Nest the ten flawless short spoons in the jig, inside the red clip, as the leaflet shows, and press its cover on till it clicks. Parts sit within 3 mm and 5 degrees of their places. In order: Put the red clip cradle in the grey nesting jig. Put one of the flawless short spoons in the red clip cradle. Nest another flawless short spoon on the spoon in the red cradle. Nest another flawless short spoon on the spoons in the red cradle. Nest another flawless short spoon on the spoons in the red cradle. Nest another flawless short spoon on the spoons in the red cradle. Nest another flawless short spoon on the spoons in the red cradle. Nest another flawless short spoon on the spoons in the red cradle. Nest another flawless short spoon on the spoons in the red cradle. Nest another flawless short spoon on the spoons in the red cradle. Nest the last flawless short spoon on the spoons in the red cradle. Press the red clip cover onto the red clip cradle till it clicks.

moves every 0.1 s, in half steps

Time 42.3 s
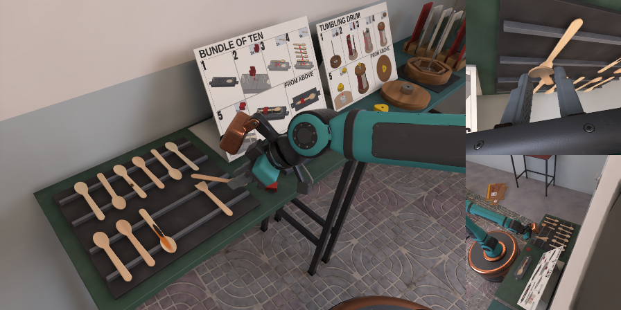C541 R505637391439577520469500405026

R574494571499456496500
R580496576501454498500
R585498579502452498500
R587502580500452500500
R589504581500450502500
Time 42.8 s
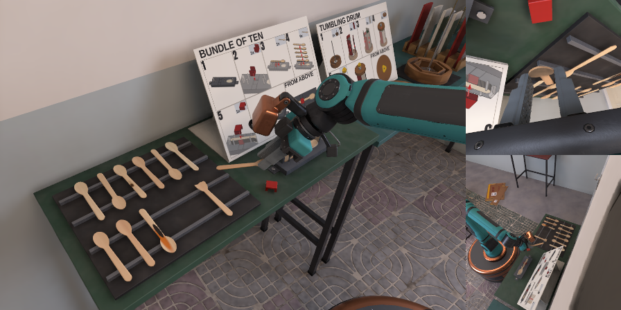C541 R519637405437578501498500400026

R589506582500450506500
R589508582499450508500
R590510582496452510500
R588512581495452511500
R587514578492452512500
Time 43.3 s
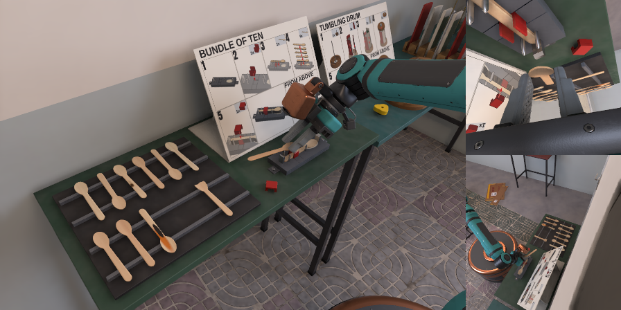C541 R538638423436574478533501406026

R586514576491452512500
R579514571490456513500
R569514561491462511500
R548512543492472509500
R530508527495482504500
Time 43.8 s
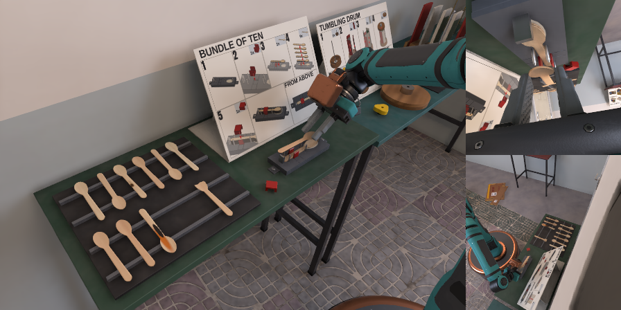C541 R555641439439564454562501421026

R514506511
R506500502498496499500
R501500498
hold
hold
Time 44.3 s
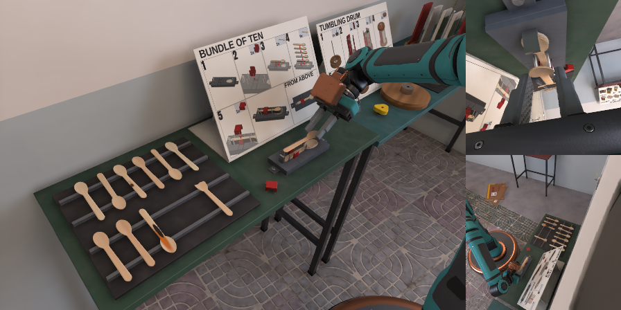C541 R557642441441564450565500424026

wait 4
R497498497
hold
hold
hold
R501502498500498500500
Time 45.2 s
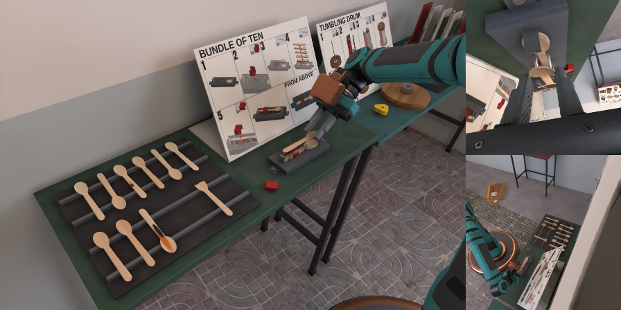C541 R557642441441564450565500424026

R503508500
R503514500
R501518498
R501520498
R500520497
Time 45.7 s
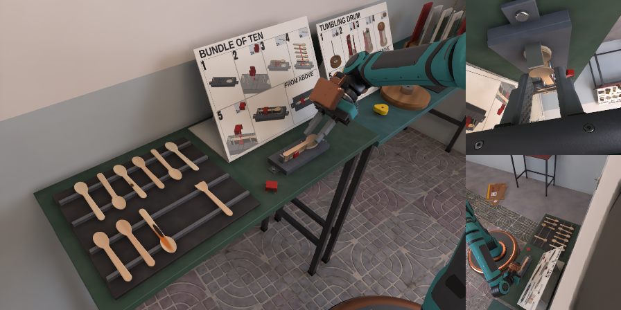C541 R557645441442563449566500424026

R500516497
R500512497
hold
R501502498500498500511
hold
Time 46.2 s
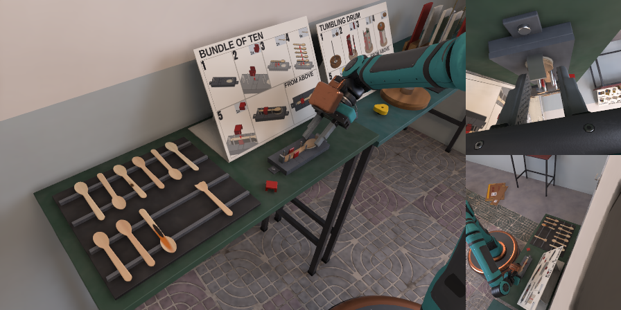C541 R557648441442563449566500425038

hold
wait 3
R499492499
R499486499
R498472496
R495462493501502499500
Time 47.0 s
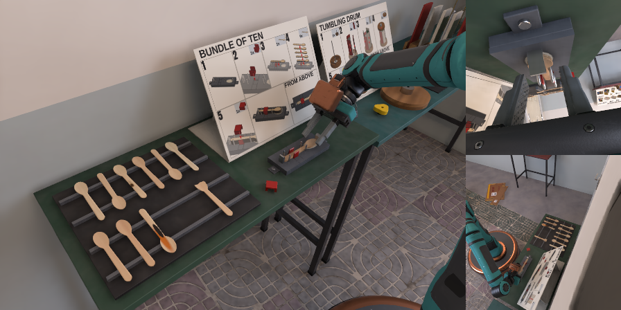C541 R557647441442563449566500425037

R481460483503508497500
R460464470505516494500
R434472451508528491500
R413478436510536488500
R399482424510542487500
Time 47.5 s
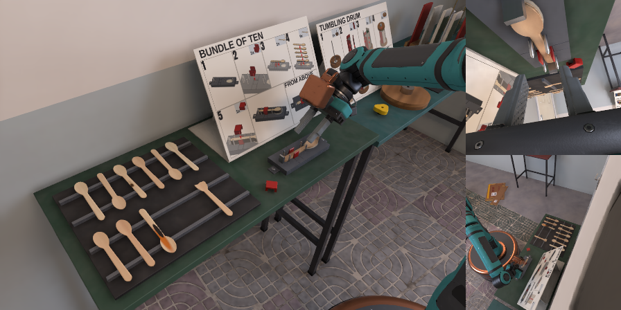C541 R550640436440567457558499418037

R394484422509544487500
R393486421507544488500
R392488421505544489500
R392488422503546493500
R392488422504546495500
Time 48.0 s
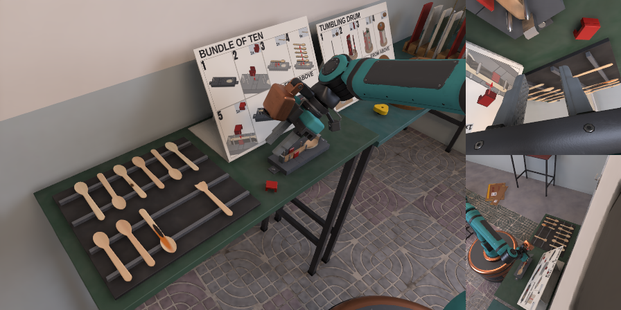C541 R525637418437576482527499404037

R394490420503546497500
R392492420502544498500
R392496418500544500500
R394496420500544502500
R397498423500544504500
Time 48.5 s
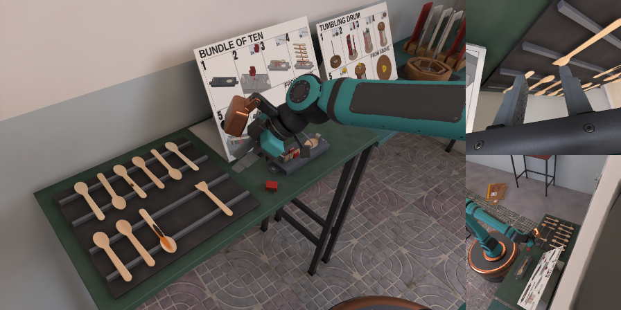C541 R504636403437578501498500400037

R402498425502542504500
R409500430503538506500
R417498436501534508500
R427500444502530508500
R435500450502526508500
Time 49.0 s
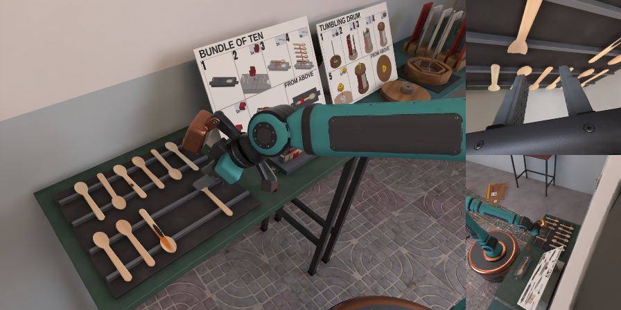C541 R485637389439576520469500405037

R442502455503524508500
R447502458503522507500
R451502462503520507500
R454502464503520505500
R455502464503520505500
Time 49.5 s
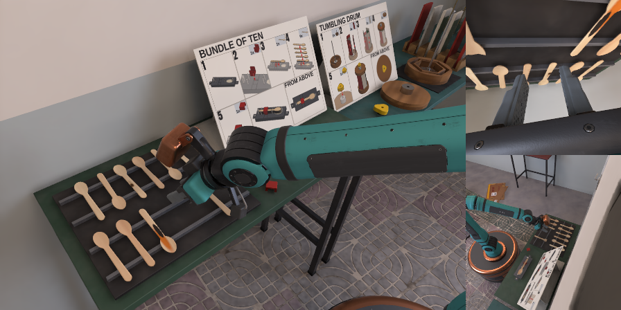C541 R472638380440573533452501412037

R455502463504520507500
R452502461505520509500
R446504458504522510500
R440504453507526510500
R435506450507528510500
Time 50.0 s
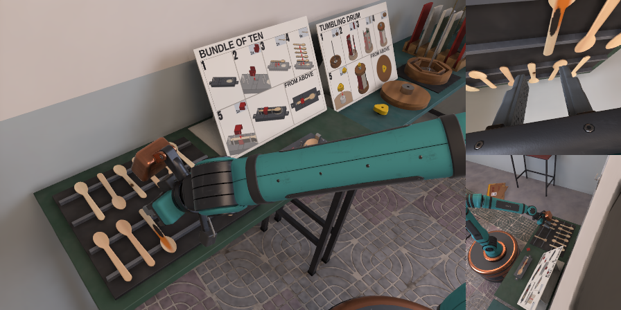C541 R461639372443569545439500421037

R434506447509528511500
R438506451509526511500
R454504461508520509500
R470502476506514506500
hold
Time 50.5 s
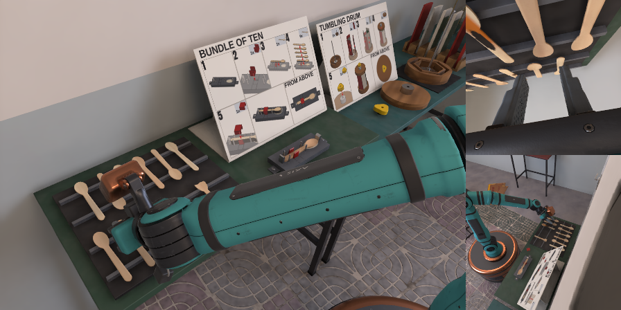C541 R449641362448562558426501433037

R497498494
R501498499
hold
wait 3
R504496501
R506496503
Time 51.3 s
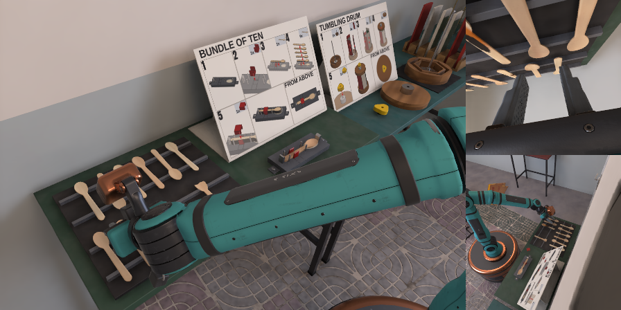C541 R448641362448562559425501433037

hold
hold
hold
R497502503
R492510509499500501500
R485520516
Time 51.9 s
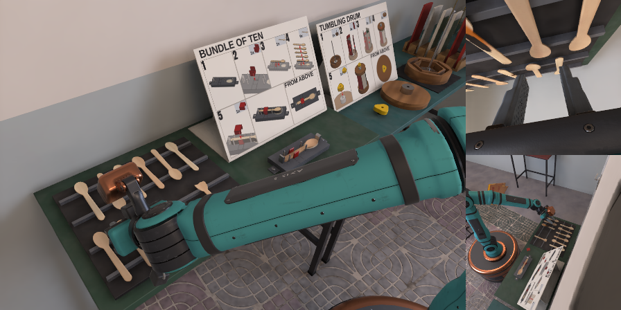C541 R448641363448562559425500433037

R483526522
R484528521501502501500
R488528516
R493524507
R497518503500500500500
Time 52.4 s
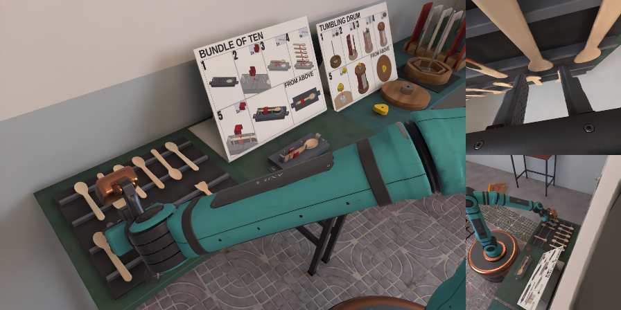C541 R445648367448562559425500434037

hold
R503502500
hold
R503498500500500500487
hold
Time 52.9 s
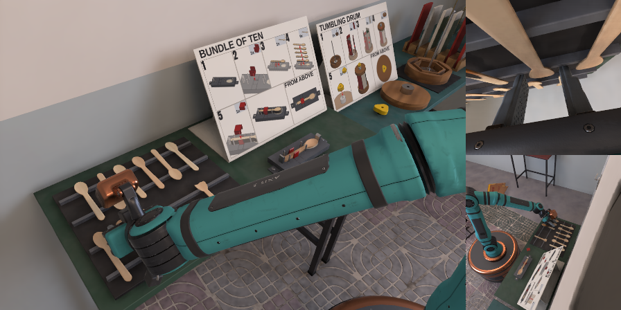C541 R445649367448562559425500434037

hold
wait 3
R503490500
R503482500
R503464500
R506452502500502500500
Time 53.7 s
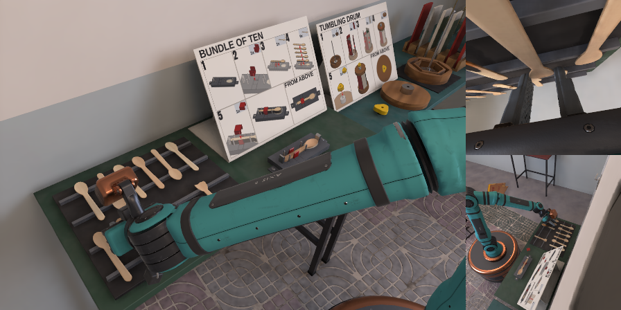C541 R445648367448562559425500434026

R523450513500508500500
R546458530500518500500
R576468549502530501500
R601476566502538501500
R616480575500544500500
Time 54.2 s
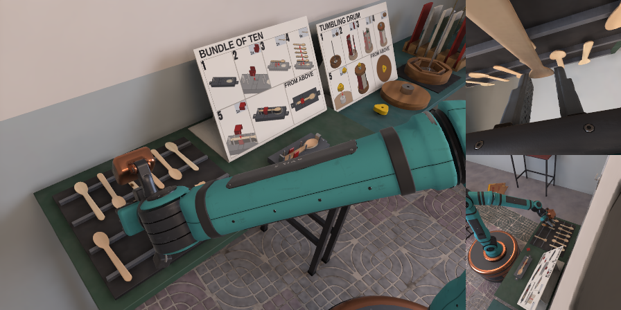C541 R455639374457561566416500445026

R624484581500548500500
R625486580500550500500
R626488580500550500500
R626490580501550498500
R627490582501550498500
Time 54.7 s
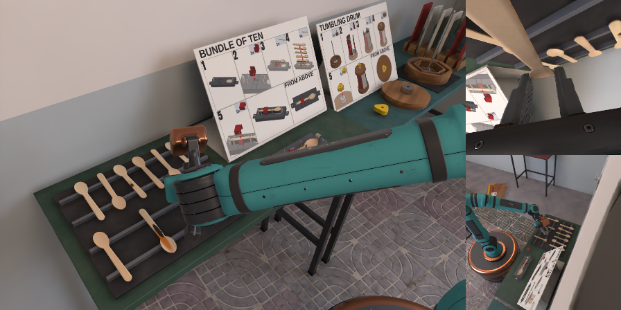C541 R478637389478562576404499473026

R626492582502550499500
R625494579502548498500
R625498580502548498500
R624498579500550498500
R625500579500550500500
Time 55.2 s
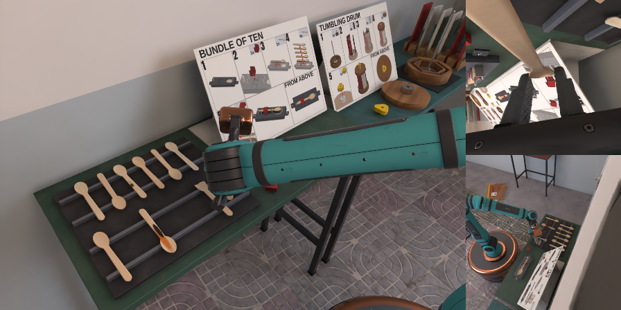C541 R506636408509562578401500511026

R624502579500550500500
R625504578502548500500
R623506577501548498500
R623508577501548497500
R620510576501548497500
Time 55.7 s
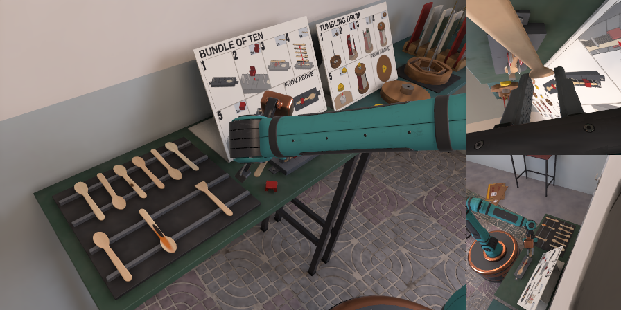C541 R532638425535562570410500544026

R620512576502548499500
R618512575502548499500
R609512568502544499500
R595512560502538499500
R569508541501526499500
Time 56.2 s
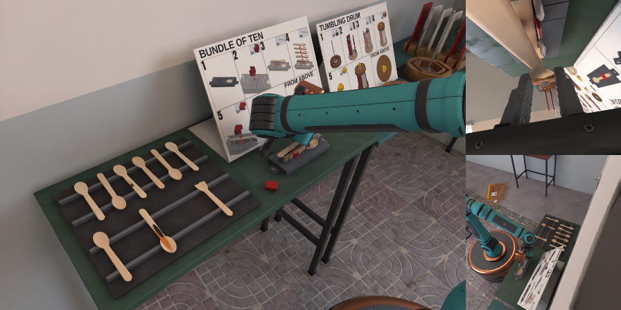C541 R553640439554562557427500569026

R542504525501516499500
R522502512
R509500505500504500500
hold
hold
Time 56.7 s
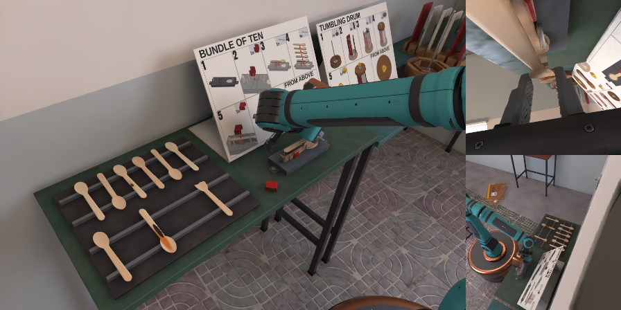C541 R560641444559562552435500576026

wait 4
R500498497
hold
hold
hold
R500502500
R502508501498500499500
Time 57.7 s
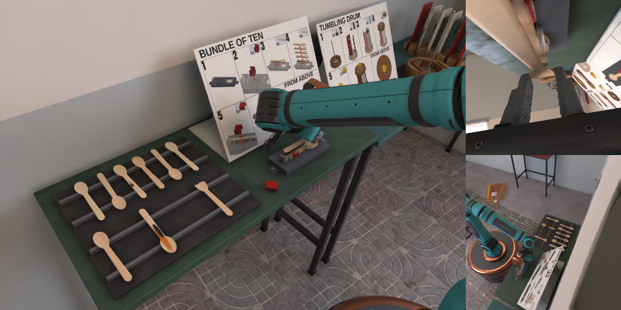C541 R560642443559562552435499576026

R502514501
R501518498
R501520498
R501518498
R501516498
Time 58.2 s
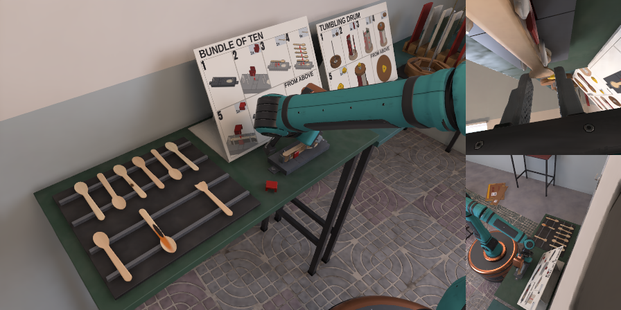C541 R560645444560562551435500576026

R501510498
R501506498
R501502498502500501511
hold
hold
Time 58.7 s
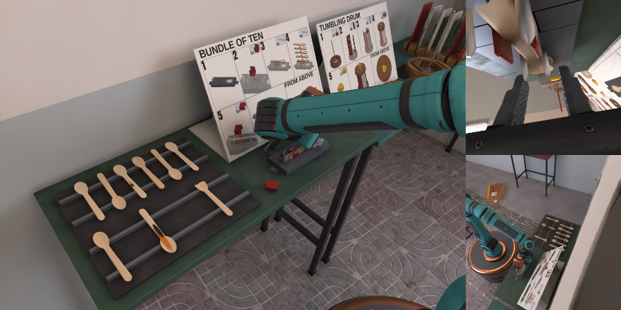C541 R560647444560562551435500576037

R501498498500500500500
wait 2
R501492498
R501486498
R501474498
R495464496500498500500
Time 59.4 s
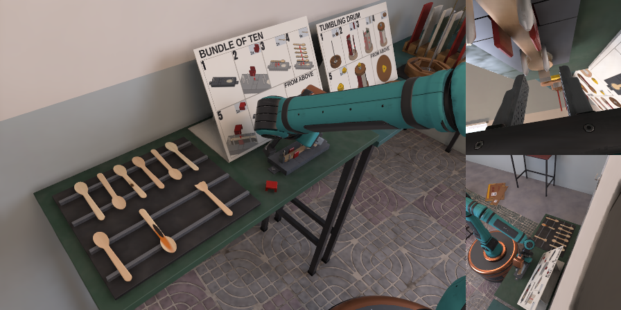C541 R560646444560562551435500576037

R482462484500492500500
R461466469500484500500
R433472449500474500500
R411478434500466500500
R397484422500460500500
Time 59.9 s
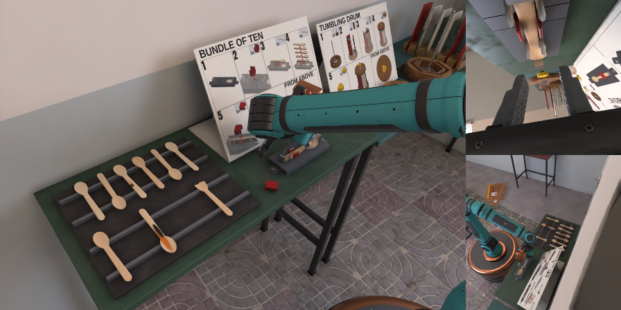C541 R550639436553562559426500567037

R391486417500458500500
R387488416500456500500
R386488416500456503500
R387490414499456503500
R388490414499456503500
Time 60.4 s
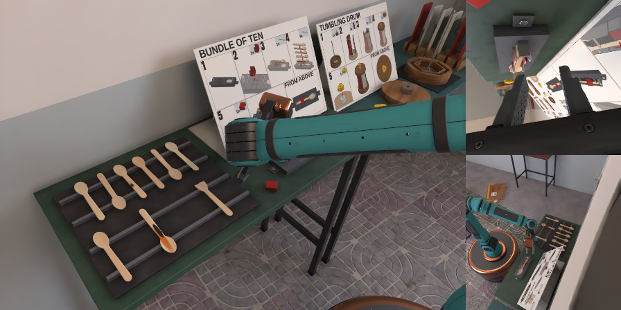C541 R527637419532561572409500541037

R386492415500456500500
R385494415500456500500
R384496414498456501500
R385496412499454502500
R384498412498454502500
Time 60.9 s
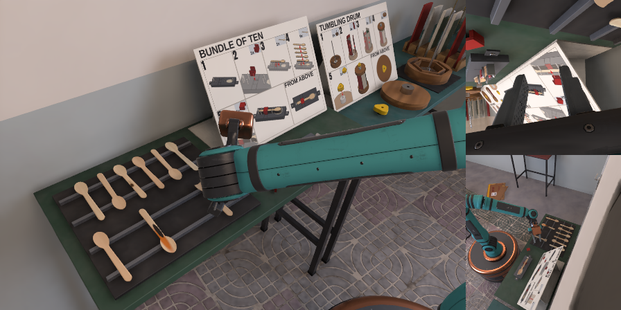C541 R502636401509561579401501510037

R385500413500454502500
R383502412500454502500
R383504412498454502500
R384504411498454502500
R383506412498454502500
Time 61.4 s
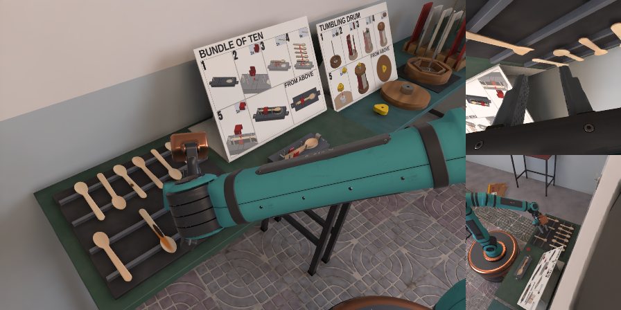C541 R480636385485561578402501481037

R385508412500454500500
R383510411500454500500
R384510410499454502500
R386512412499456502500
R395512420499458502500
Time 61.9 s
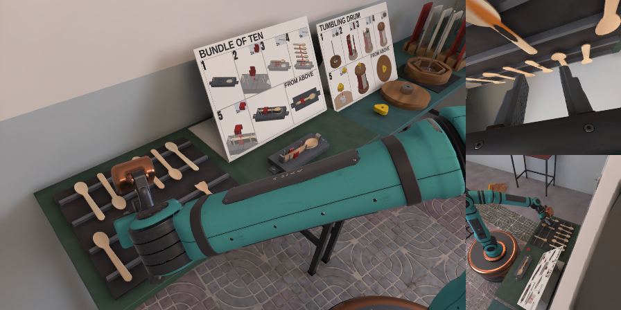C541 R453639364459561568415501448037

R407512429499464502500
R433508449499472502500
R459504468499482502500
R482500485
hold
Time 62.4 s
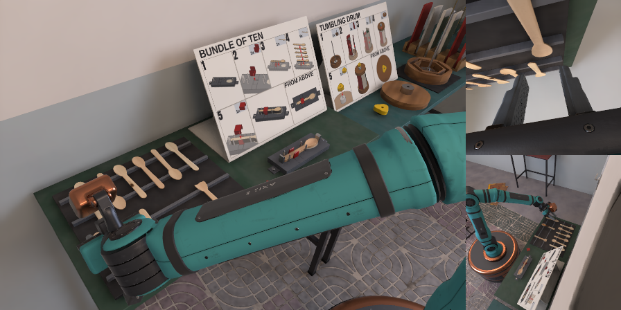C541 R439641354448561559426501433037

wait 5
R504496498
hold
hold
hold
R497502506
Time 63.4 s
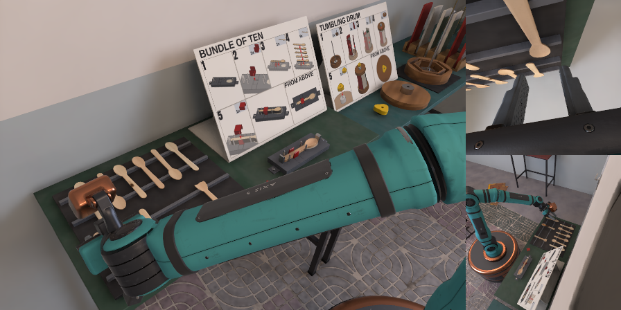C541 R439641354447561559426500433037

R492508512
R485518519
R483526522
R483530519
R488528516
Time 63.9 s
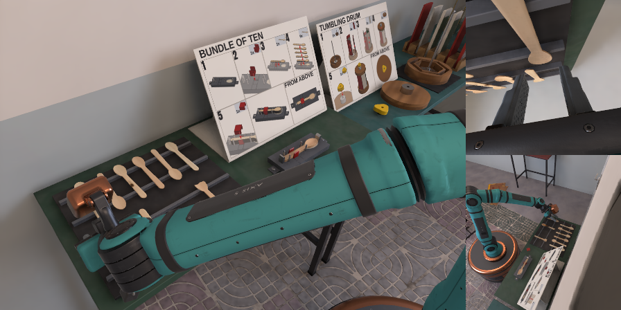C541 R436645358447561559426500433037

R495522509499502501500
R499516504
R500510500
hold
R503500500
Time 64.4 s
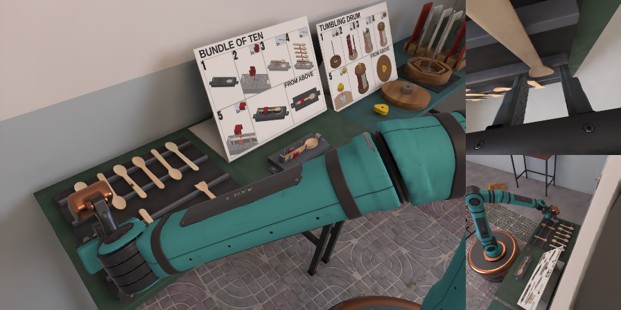C541 R435649359447561559425500434037

hold
R503498500500500500487
hold
hold
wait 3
R501490499
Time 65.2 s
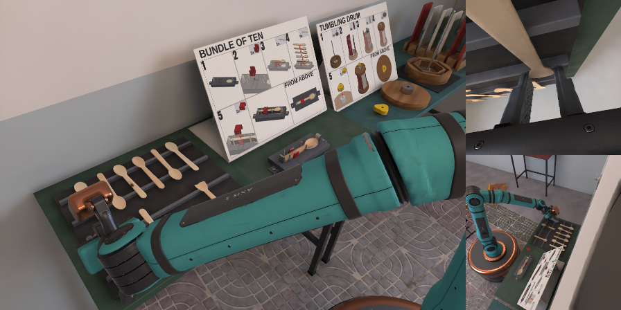C541 R435649359447562559425500434026

R503482500
R503464500
R509452502
R525450514501508501500
R546458530501516501500
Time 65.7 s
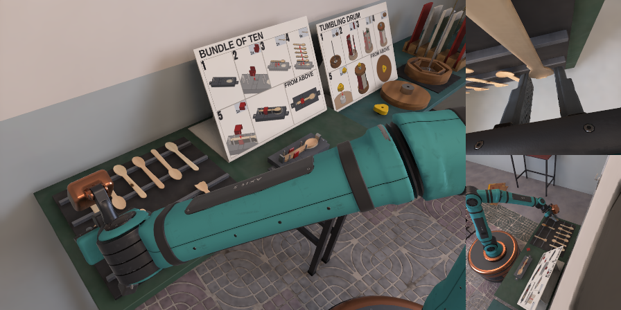C541 R437642360449561560424500435026

R576468550500528500500
R600476567500536500500
R615482577500542500500
R623484582501544498500
R623486583501544498500
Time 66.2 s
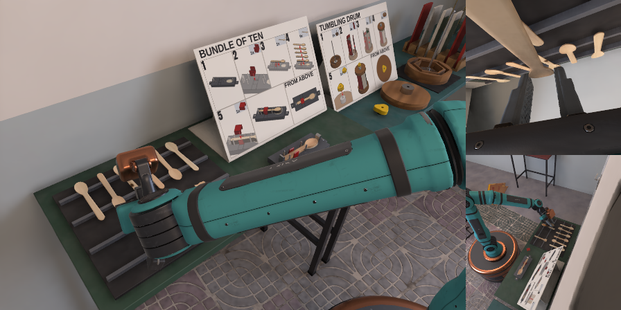C541 R455638373464561570411499454026

R626486583501546498500
R625488583500546500500
R626490582500546500500
R624494582501546498500
R623494581502546498500
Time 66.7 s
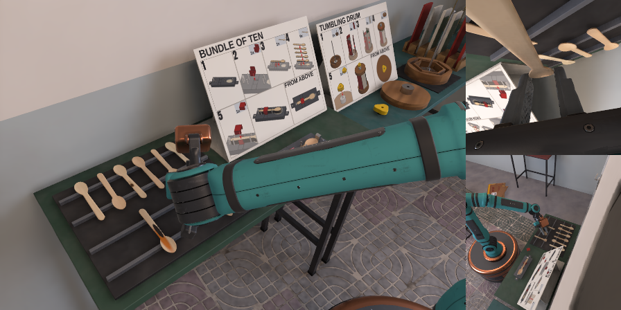C541 R481636391488562578401499485026

R625496582502546498500
R625496581502546500500
R626498581500546500500
R623500581500546498500
R623502581500546498500
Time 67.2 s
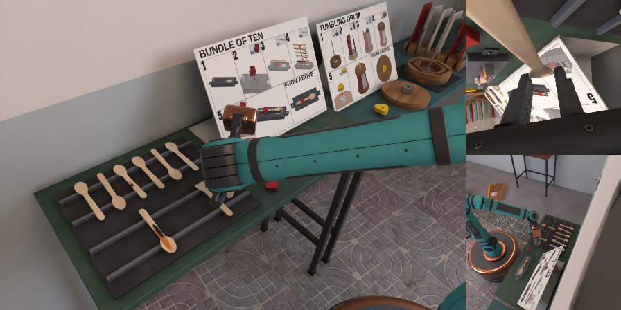C541 R509636410516562577402500520026

R623502580502546498500
R624504579502544500500
R623506579502544499500
R622508578502544499500
R622508579501544497500
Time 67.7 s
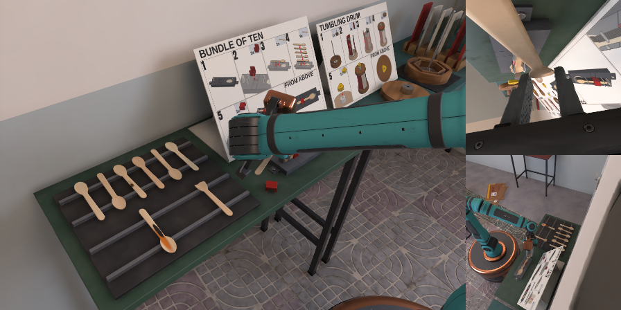C541 R532638425537562570412499547026

R618510577501544497500
R617512576502544499500
R608512570502540499500
R596512561500536500500
R569508543500526500500
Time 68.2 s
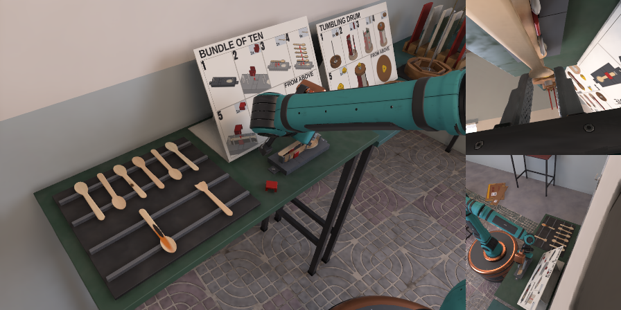C541 R557641441557562554431500573026

R544504527501516499500
hold
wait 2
R503498500
hold
hold
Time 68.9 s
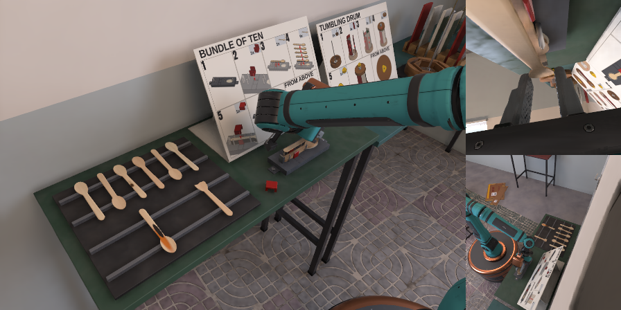C541 R561641444560561552435500576026

R501502498
R501508498500498500500
R501514498
R501516498
R501518498
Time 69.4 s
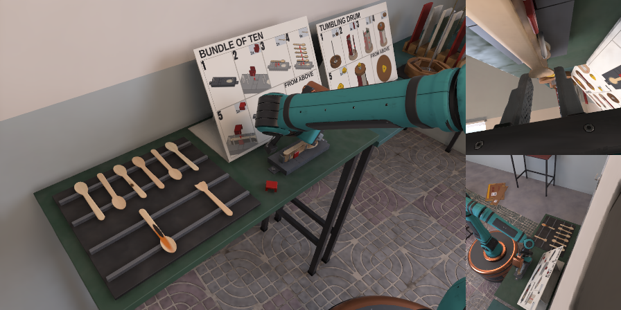C541 R561644444560561552434500575026

R501518498
R501514498
R501510498
hold
R501502498500500500510
